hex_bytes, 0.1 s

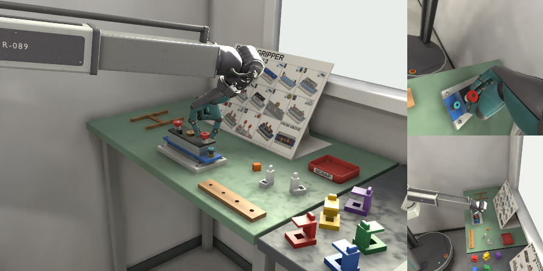R 3 432 1078, 0 100 -1, -92 0 38, 25, tips 15 26 122, 24 66 123, 6 65 123, -8 31 78, -18 32 70. Base. Camera 529, 0 38 93, 100 0 0

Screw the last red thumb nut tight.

80280180880881AAABE298198957CD7F47BA7E78007C17E680B7F57EF800800800800800800
